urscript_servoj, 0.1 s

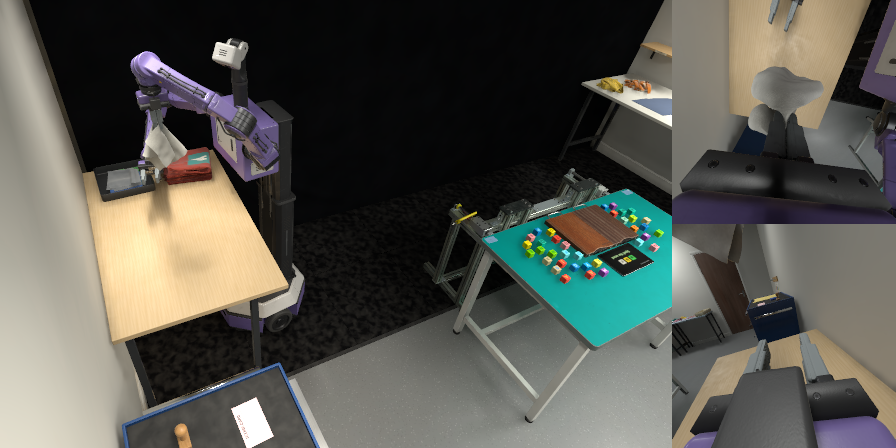R joints 84 60 69 120 59 -27 -152, 467 -25 1073, 32 95 1, 95 -32 -4, 44. L joints 150 26 68 71 75 152 -115, 437 152 1408, 0 1 -100, -99 11 0, 6. Torso joints 809. Base. Camera 795 1629 2219, -48 -59 -65, -81 57 8
servoj([1.4615, 1.0542, 1.2048, 2.0915, 1.0371, -0.4688, -2.6505]) # right
rq_move(136) # right
servoj([2.6205, 0.4521, 1.1932, 1.2426, 1.3028, 2.6557, -2.0008]) # left
rq_move(239) # left
set_torso([0.809])
set_base([0.000, 0.000, 0.0000])

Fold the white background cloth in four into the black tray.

servoj([1.4454, 1.0548, 1.2145, 2.0936, 1.0344, -0.4898, -2.6786]) # right
rq_move(255) # left
